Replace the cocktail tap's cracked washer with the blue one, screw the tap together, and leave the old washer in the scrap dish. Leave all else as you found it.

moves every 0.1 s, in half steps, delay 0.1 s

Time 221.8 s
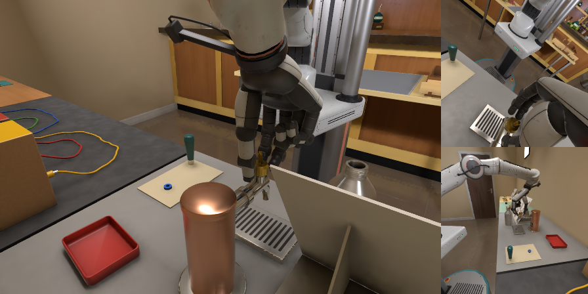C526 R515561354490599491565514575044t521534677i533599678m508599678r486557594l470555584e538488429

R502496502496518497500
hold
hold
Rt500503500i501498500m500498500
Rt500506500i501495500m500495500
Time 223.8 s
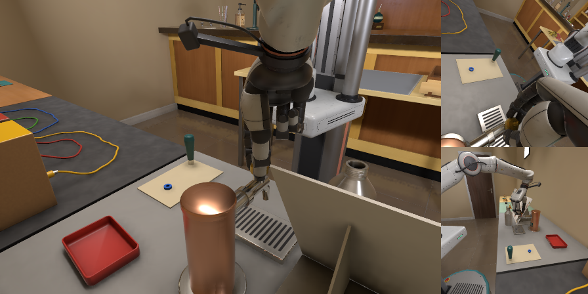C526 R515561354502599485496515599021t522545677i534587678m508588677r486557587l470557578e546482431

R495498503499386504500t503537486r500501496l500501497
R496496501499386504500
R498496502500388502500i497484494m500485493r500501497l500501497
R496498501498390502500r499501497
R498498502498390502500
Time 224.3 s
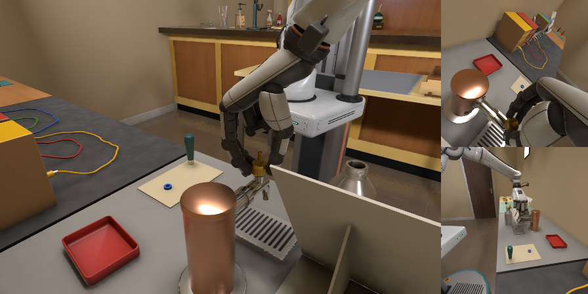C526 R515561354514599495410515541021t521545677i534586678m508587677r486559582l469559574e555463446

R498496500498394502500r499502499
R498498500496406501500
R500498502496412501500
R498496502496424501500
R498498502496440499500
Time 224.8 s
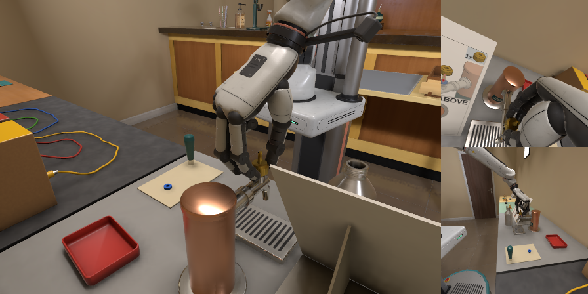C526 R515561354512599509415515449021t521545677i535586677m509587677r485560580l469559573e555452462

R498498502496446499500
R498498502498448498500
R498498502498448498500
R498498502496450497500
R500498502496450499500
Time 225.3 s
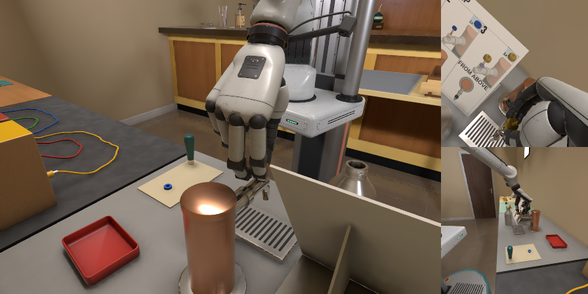C526 R515561354506599514454515412021t522545677i535586677m509587677r485560580l469559573e552450466

R500498500498452500500
R498498500498452498500
R500498502499450496500
R500498502498446498500
R500498502500444498500
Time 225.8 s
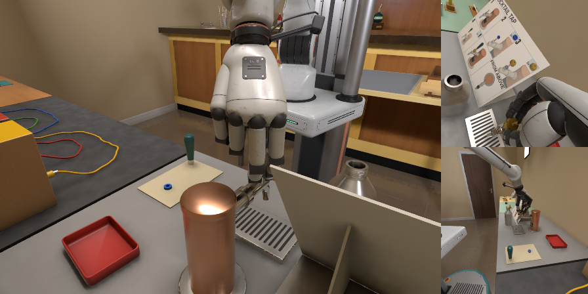C526 R515561354499599514500514401021t522545677i535587677m509587677r485560580l469559573e548452465

R500498502500444498500
R500498502500436498500
R502498502500426498500
R502498502501420496500
R501498504501416496500
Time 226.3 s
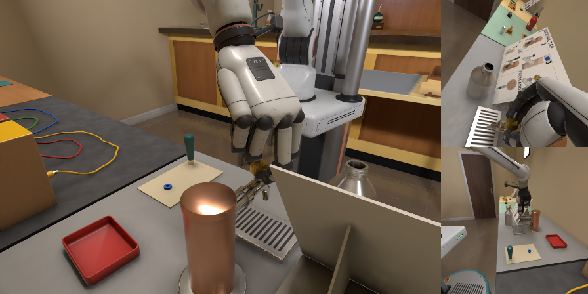C526 R515561354490599511557515419021t522545677i535587677m509587677r485560580l469559573e542457458

R501498504502412498500
R501498504502410498500
R501498504502408498500
R501498504504414499500
R501498504504444501500
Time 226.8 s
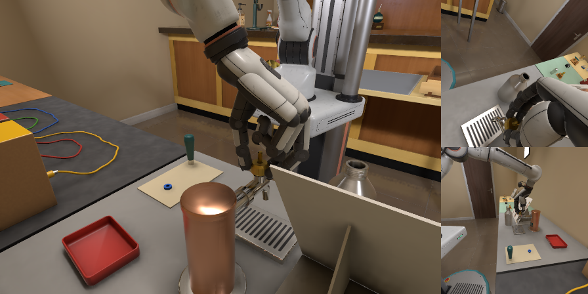C526 R515561354486599500598514489021t522545677i535587677m509587677r485560580l469559573e535471443

R502498502504478501500
hold
hold
Rt503532488i496486495m499488495r500501499
R502498502500502500500t501514496i498494498m500495498
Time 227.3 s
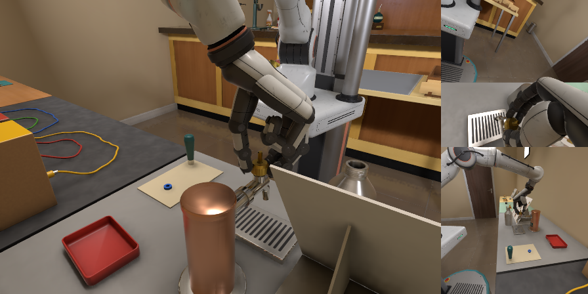C526 R515561354486599498598514515021t521545677i535587677m509587677r485560580l469559573e535477438

Rt500499500i501500500m501500500r500499500
R502498502500508500500t500499500i501501500m500501500r500499500
R500498502500542500500t500499500i500502500m500502500
R498498502498574498500t500499500i500503500m500503500
R498496502497590495500t500496500i500505500m500504500r500500501l500500501
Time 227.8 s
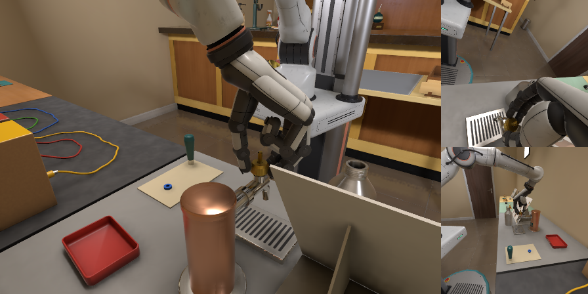C526 R515561354486599501599514501026t521542677i535589678m509589677r486560580l469559572e535475440

R498494502495598497500t500491499i499510500m500510500r500499502l500499502
R498494502495598497500i499508500m500508500r500498509l501497507
R499494504492594498500t500496500m500505501r500498506l501498504
R497496504492590500500r500499504l501498507
R497494504492576500500r500500503l501499506
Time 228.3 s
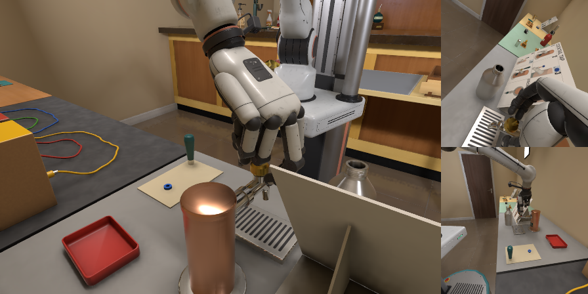C526 R515561354494599510562511423044t521533676i534599678m509599677r486558587l469557578e539459456

R499496504492562500500
R499496504493556503500r500500503
R501496504495552503500r500500503
R501496504497548504500r500500503l500500501
R499496504497544504500r500500503
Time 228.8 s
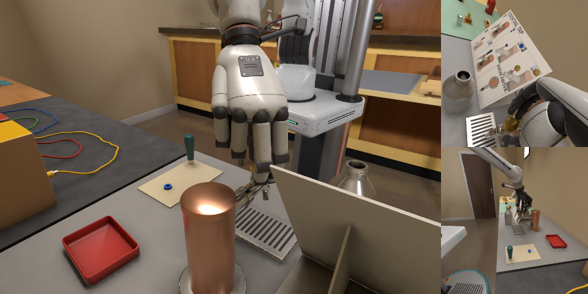C526 R515561354500600507506507400044t521534677i534599678m509599678r486558591l470555584e547451467

R499496504497540504500
R501498504498536502500
R502496502498536502500
R502496502497536504500
R502498502499536504500
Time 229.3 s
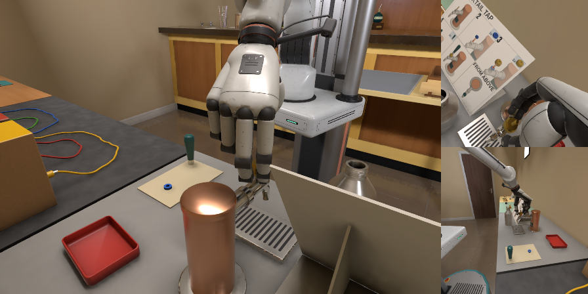C526 R515560354503600505467505406044t521534677i534599678m509599678r486558594l469555585e552448470

R502498502499538504500
R500496502499538504500
R499496504499538504500
R499498504499540504500
R502498502500540502500
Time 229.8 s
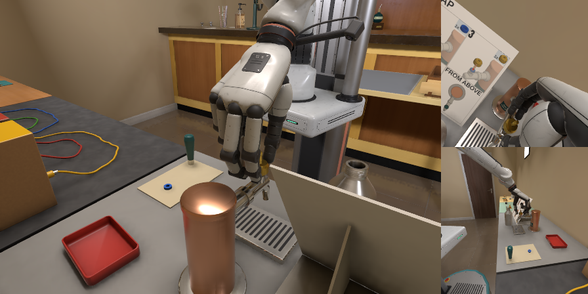C526 R515560354503600503436504423044t521534677i534599678m509599678r486558594l469555585e555448470

R502498502499548504500
R500498502499570504500
R502498502499580506500
R502498502501556504500
R502498502502522502500
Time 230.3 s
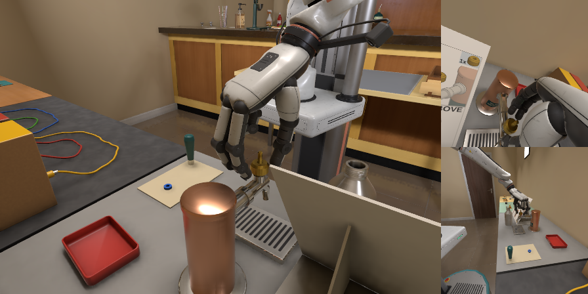C526 R515560354501600499405501470044t521534677i534599678m509599678r486558594l469555585e558452462

hold
hold
Rt500503500m500498500
Rt500506500i500496501m500494500
hold
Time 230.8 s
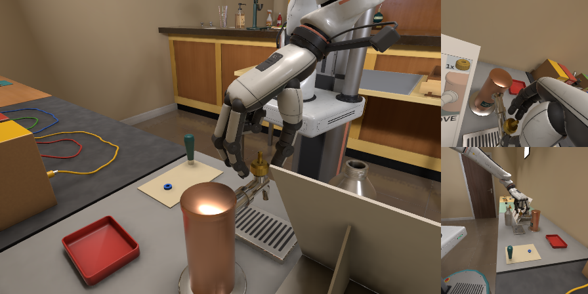C526 R515560354500600500402500480042t521535677i534599678m509598678r486558594l469555585e559453459

Rt500505500i500495500m500494500
Rt500505500i500493500m500494500
Rt500505500i500493500m500494500
Rt500500499i500494500m500494500
Ri500493499m500494499
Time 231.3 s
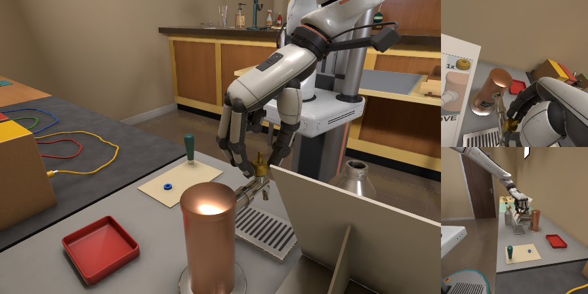C526 R515560354500600500402500479026t521542677i534589679m509589678r486558594l469555585e559453459

R500498502500498500500i500493499m500499499
R500500502500468500500t501512498i499495499m500495498r500500499l501500499
R502498502500430500500t502526493i498491496m499489495r500500496l501501496
R501496506500422500500t504538487i497485494m499483492
R499498506498440500500t504537486i497483494m499483492r500500496l501501496
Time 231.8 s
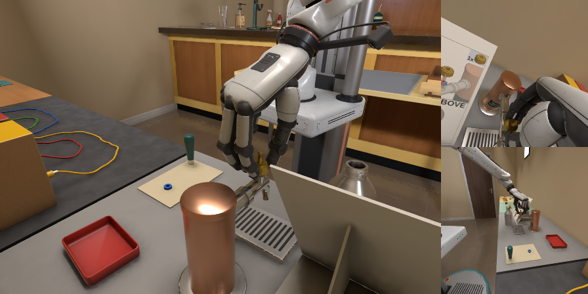C526 R515560354500600501415500448022t522543676i534586678m509586678r486558591l470556582e558450465

R499496504498456500500t503536487i496482494m499482492r500500496l501501496
R499496504498462500500r500500496
R497498504498460498500r500501496l500501497
R497498504498460498500r500501496l500501497
R497498504498464500500
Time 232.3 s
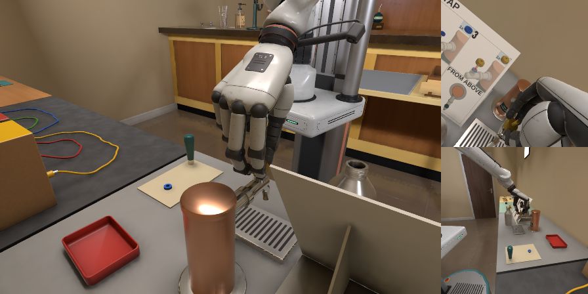C526 R515560354500600501444501417021t522544676i534586678m508586678r486558585l470558577e555448471

R497498504498466500500r499501496l500501497
R497498504498468498500
R497498504498468498500
R497498504500470500500t502535486r500502498l500501498
R497498504500470500500
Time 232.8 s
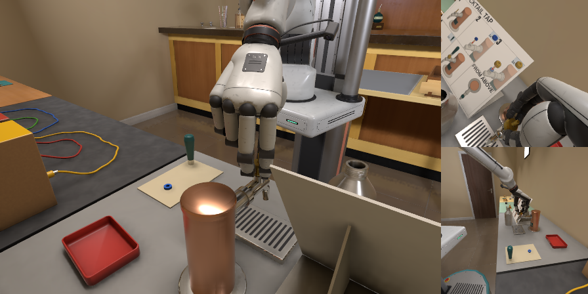C526 R515560354500600501473500404021t522544676i534586678m508586678r486559581l469559573e553448472

R497498504498468498500
R497498504498464498500
R497498504500460500500
R497498504500456500500t501535487
R497498504498454498500
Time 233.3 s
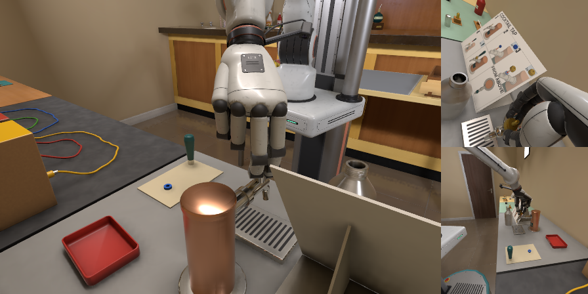C526 R515560354499600500507501400020t522544676i534587678m508586678r486560580l469560572e549449470

R495498503498454498500
R498498502500440498500
R498498502502426498500
R498498502500416498500
R498498502500412498500
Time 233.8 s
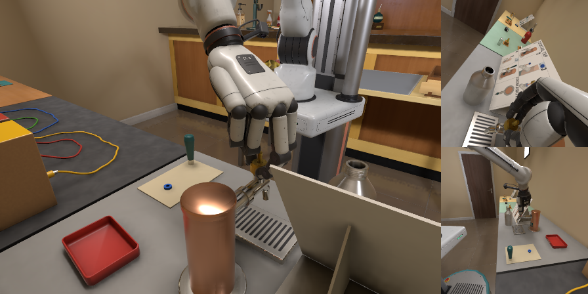C526 R515560354499600500561501421020t521544676i534586678m508586678r486560580l469560572e541455462

R498496502502410498500
R498496502502414498500
R498496502502418498500
R498496502504426499500
R500492502504452499500
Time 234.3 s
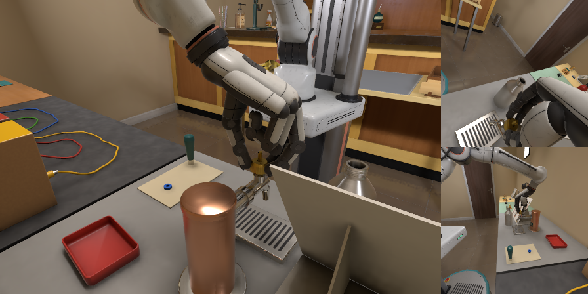C526 R514559354499600498599501490020t521545676i534586678m508586678r486560580l469560572e531473444

R502490502504482499500
R500488502
Rt502532488m500483492r499501499
Rt501525492i498486495m500486494
Rt501527491i497485495m500485494
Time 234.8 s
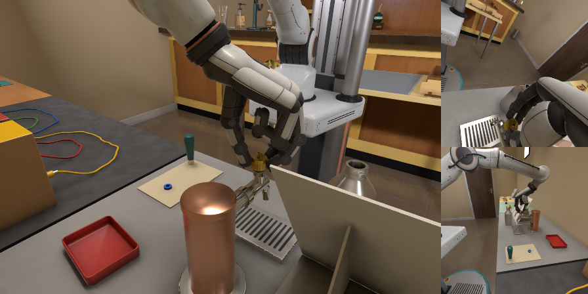C526 R514558354500600500600500505020t520544676i534586678m508586678r486561579l469560572e530481438

R501496504t502533488i497482493m500483492
R502484502t503535487m500482492
R502466502t503533488m499483492
R499454504500502500500t503526492i497487496m499486494
R496450507500504500500t503529490i496485495m499484493
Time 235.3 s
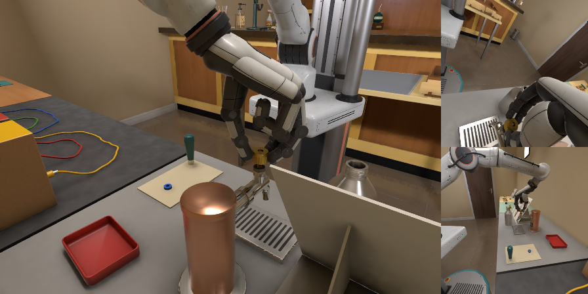C526 R515553354500600500600500505020t519544676i535585678m509587678r485561579l469560572e530480438

R479468532500510500500t503524493i497488496m500486494
R460494563500518500500
R445524585500526498500t504528491i497486495m499485493
R442542590500532500500t505532488i497485494m499483492
R445556588500534500500t505536487i497483494m499482492
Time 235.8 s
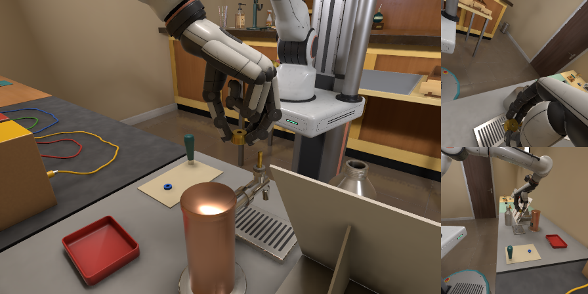C526 R505552368500600500599500488021t519544676i534585678m508587678r485561579l469560572e529470449

R445562587500536500500
R446566583500536500500t505535487
R449570579500536500500t506535487
R451574576500534502500
R452578572500534502500
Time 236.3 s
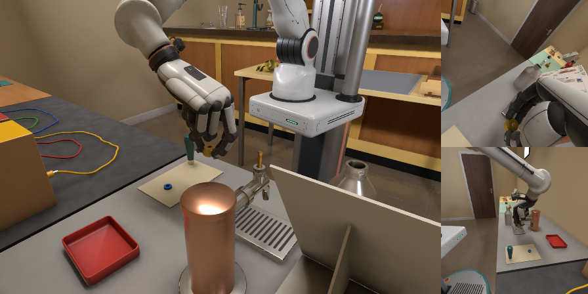C526 R490571390501600500589499454020t520544676i535585678m508587678r485561579l469560572e525461463

R458582565500530502500
R466584554500526502500
R478576534500520502500
R490560518500512502500
R499538506
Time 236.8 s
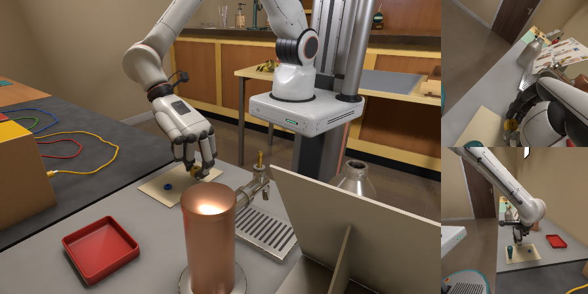C526 R480594404501600500574499433020t520544676i535585678m508587678r485561579l469560572e517463468

R502520502
R502506500
Rt505533488
Rt505526492i496487495m500486494
Rt505524492m500487494
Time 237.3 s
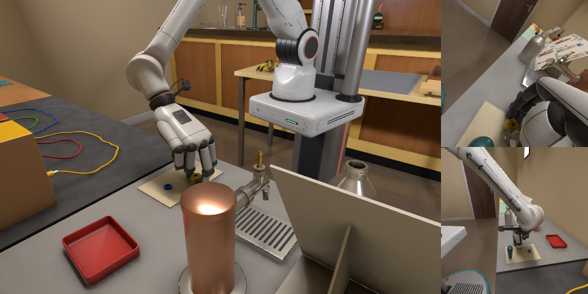C526 R481598404500600500574500433020t520544676i535585678m508586678r485561579l469560572e515465468

Ri497487495
hold
R502498500
hold
R502498500
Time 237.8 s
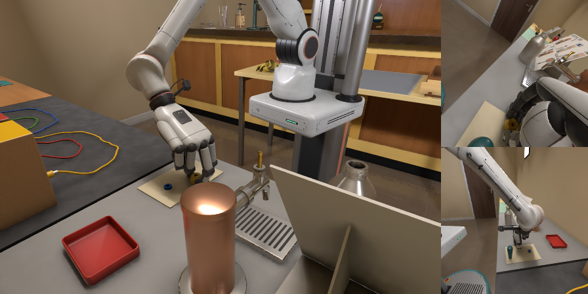C526 R481598404500600500574500433021t522543676i534586678m509586678r485561579l469560572e515465467

R500498500
hold
hold
Rt501514496i498493497m500493497
Rt500501500i500499500m500499500
R502498502500498500500t500499500i500501500m500501500
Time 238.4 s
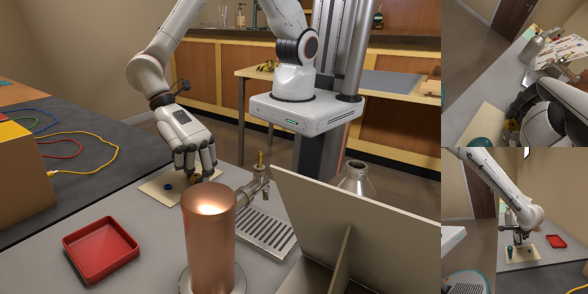C526 R481598404500600500574500433021t522543676i534586678m509586678r485561579l469560572e515465467

Rt500499500i500502500m500502500
R502498500500498500500t500499500i500502500m500502500
R500496500t500498500i500502500m500502500
R502478502t500492500i500509500m500510500r500499502l500499502
R504454499500504500500t500491500i500510500m500510500r500497509l501496505
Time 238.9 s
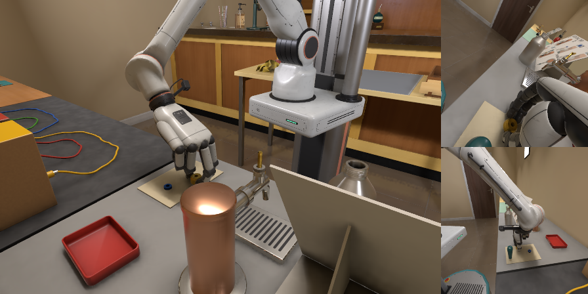C526 R481598403500600500575500434027t521540677i534589678m509589678r485561579l469560572e515466467

R513428484500512500500t500495500r500499507l501498505
R525410468500518500500r500499504l501498508
R537404451500522500500t500501500r501497505l501500505
R547402434500526500500r501497505l500500504
R550408427500530500500i499500500l500500502
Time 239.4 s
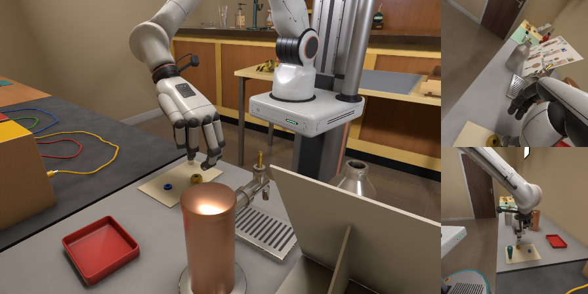C526 R486578396500600500566500425044t521533677i534599678m509599678r486558587l469556581e526456472

R553412425498532500500r500500503l500500502
R553416423498532500500r499501502
R556418420498532500500r499501502l501499502
R559424416498532500500
R559434414498530502500
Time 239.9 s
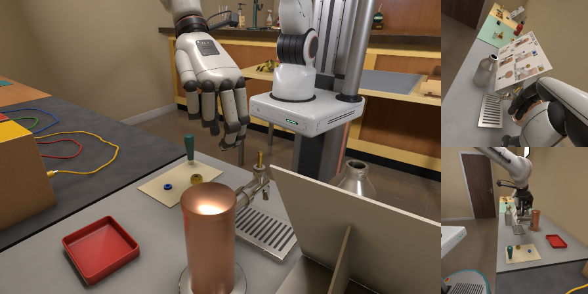C526 R500555375500600501541501409044t521533677i533599678m509599678r486557593l469556584e542449475

R561466415496528501500
R558500420496526501500
R537546451498520502500
R513574484496514501500
R499570504
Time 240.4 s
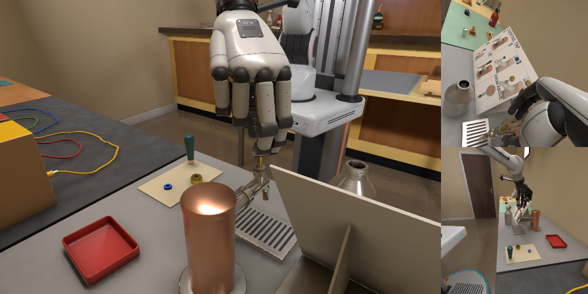C526 R515550354500600502516502401044t521534677i533599678m509599678r486557594l470556584e548449471

R497544505
R499520504
hold
hold
R499498504500500500500
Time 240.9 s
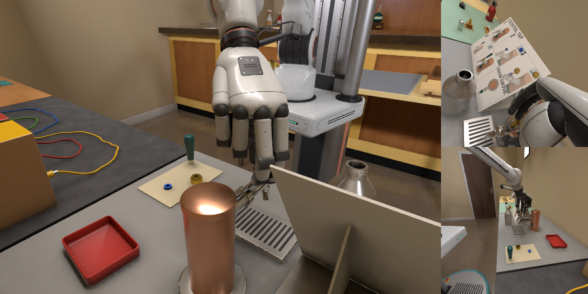C526 R515561354500600500514500401044t521534677i533599678m509599678r486557594l470556584e547450468

hold
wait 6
Rt500505500i500495500m500494499
hold
Rt500505500i500495500m500494500
Rt500504500i500495500m500495500
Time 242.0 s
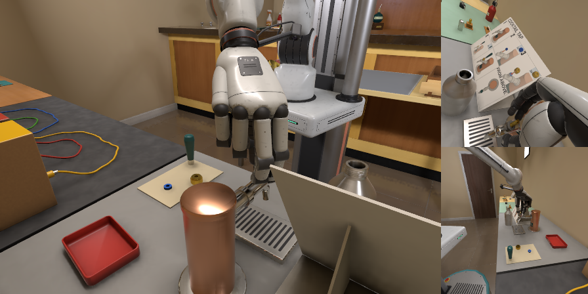C526 R515561354500600500514500401036t522537677i533595678m509595678r486557594l470556584e547450468

Rt500504500i500495500m500496500
Rt500504500i500495500m500495500
Rt500504500i500495500m500495500
Rt500504500i500495500m500495500
Rt500504500i500495500m500495500
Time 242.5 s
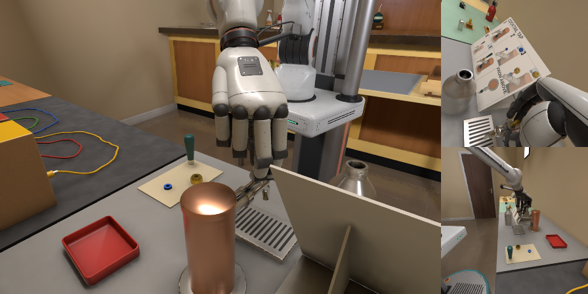C526 R515561354500600500514500401023t522543677i533588678m509588678r486557594l470556584e547450468

Rt499504500i500495500m500495500
Rt499504500i500495500m500495500
Rt499500500i500495500m500495500
R501490504t500501500i500499500m500499500
R501478504t501505499i500498499m500499499r500500499l500500499
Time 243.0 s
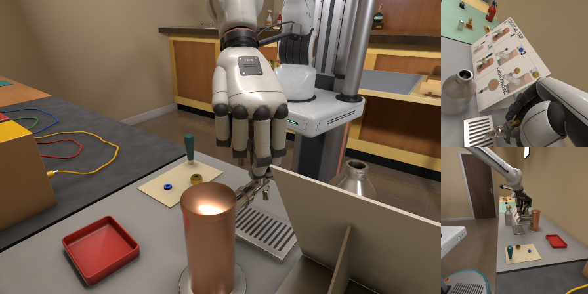C526 R515561354500600500514500401013t521547677i534581679m509580678r486557594l470556584e547450468

R499470504t502509498i499498499r500500496l501500496
R500468502m500498499
R500466502t501508498i499495498m500497499r500500496l501501496
R500464502t501507498r500500496l501501496
R500466502r500501496
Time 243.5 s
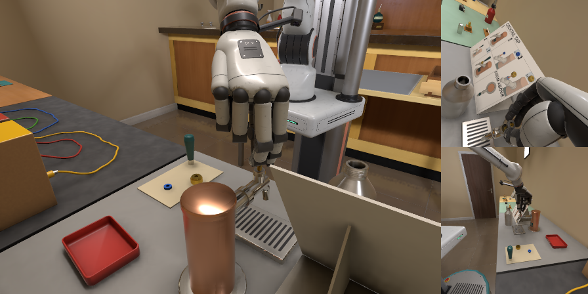C526 R515554354500600500514500401011t521548677i534582678m509580678r486556589l470556580e548449471

R501470504i499496499r500501496l500501497
R501476504t501505499i499497499m500498499r500501497l500501497
Rr500502498l500501498
Ri499496499l501500500
hold
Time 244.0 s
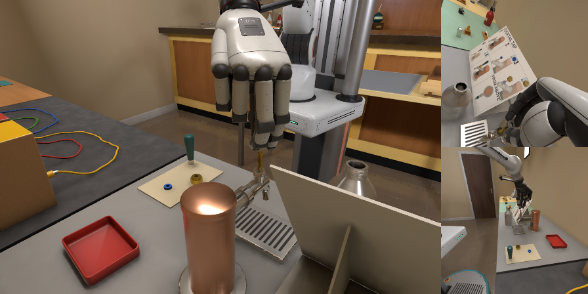C526 R515547354500600500514500401011t521548677i534581678m509580678r486558584l470558575e549448473

hold
R484492501
R461488500500498500500
R431506498
R407530495500496500500t502506499
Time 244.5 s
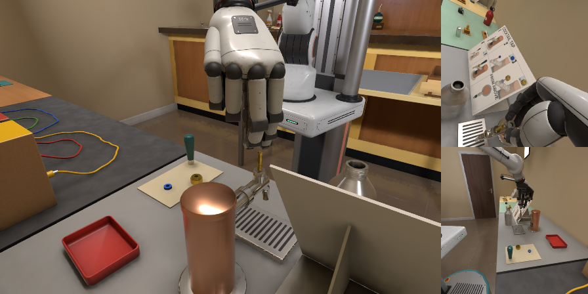C526 R511546353500600500514500401011t521548677i534581678m509580678r486559584l470558576e548449472

R391546491500494500500t502507498
R389552491498494500500i499496499r499501499l500500499
R389556493498494500500m500497499r499501498
R391558493498494502500i499495498l500501498
R389562495500496502500r500501498
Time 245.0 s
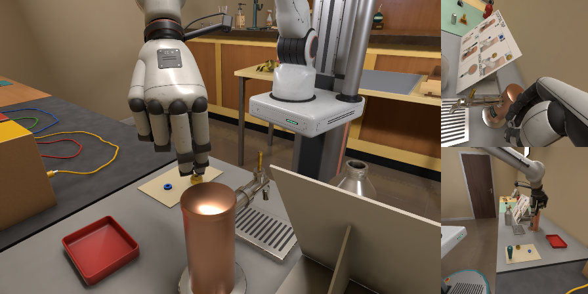C526 R482559351501600501520500402011t521549676i534582679m509580678r486559583l469558575e530461459

R391564495500496502500
R393564494498494502500
R397564493498494502500
R409562493498496502500
R424556494
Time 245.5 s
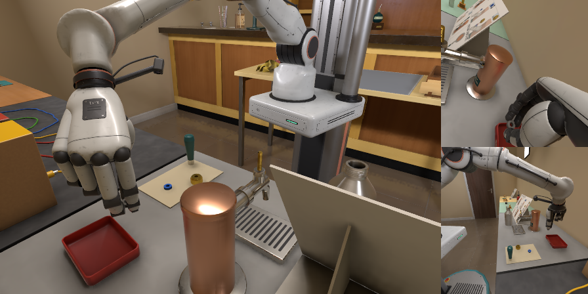C526 R452577348501600501526501403011t521548677i534581678m509580678r486560582l469559574e510486449

R446542497497498504500
R470528498
R486512499
hold
hold
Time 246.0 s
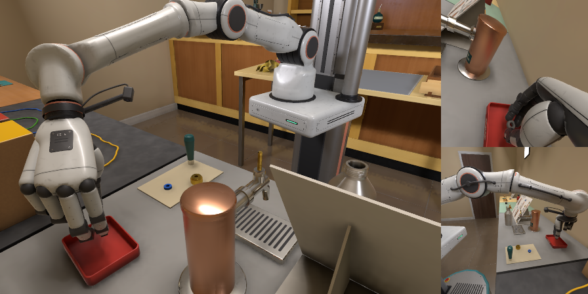C526 R439588347500600500528500404011t521548677i534581678m509580678r486560582l469559574e501506446

hold
hold
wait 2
R502498500
hold
hold
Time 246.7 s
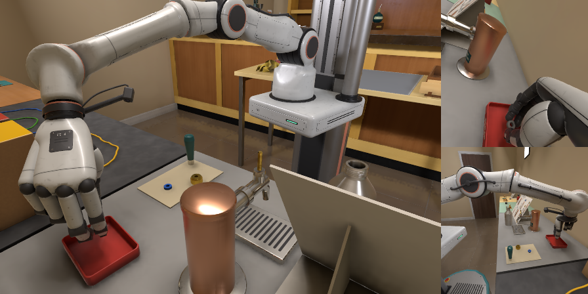C526 R439587347500600500527500404011t521548677i534581678m509580678r486560582l469559574e501505446

hold
R502512500
R504526499
R504538499
R502538500
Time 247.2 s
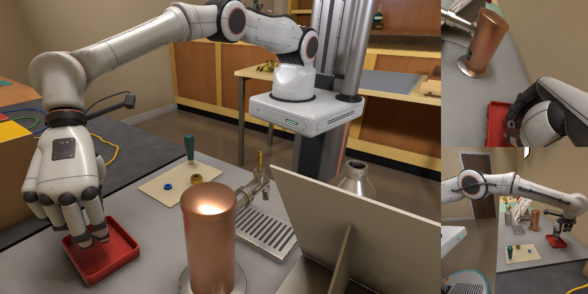C526 R440592346500600500527500404011t521548677i534581678m509580678r486560582l469559574e501507445

R502530500
R502518502
R502506502
hold
hold
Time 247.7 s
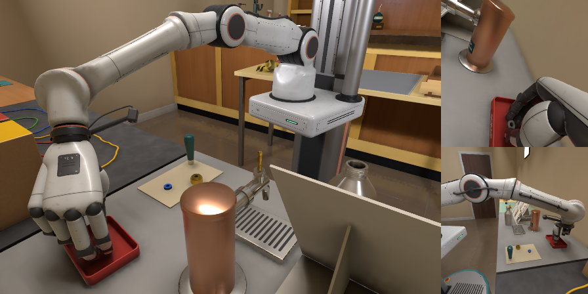C526 R440598346500600500527500404011t521548677i534581678m509580678r486560582l469559574e500510444

Rt501504499i500498499m500499499
Rt501500500i500500501m500499500
R502498502500498500500t500499500i500501500m500501500
R502496502t500498500i500502500m500502500
R502484502t500498500i500503500m500503500
R500464502t500497500i500503500m500503500
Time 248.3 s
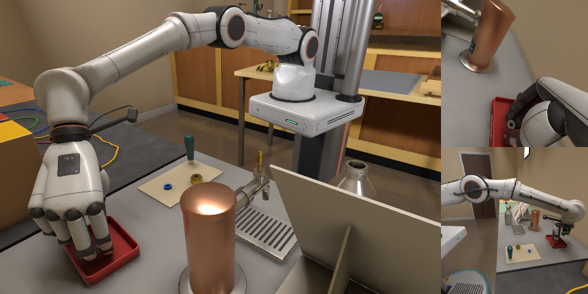C526 R440598346500600500528500404015t521546677i534583678m509581678r486560582l469559574e500511444

R500446502t500493500i500508500m500510500r500498503l500499502
R502442502t500496500r500496505
R502454502r500498509l501496505
R501468504l501497505
R501484504r500501505l501497505
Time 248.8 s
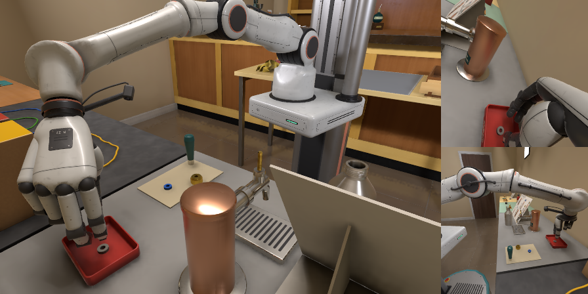C526 R440585346499600500528500404029t521541677i534591678m509592678r486557589l469556578e501506445

Rr500500503l501500502
Rr500500503l501500503
hold
hold
Rt500494501i499509502m499495497
Rt500477503i497527504m498479480
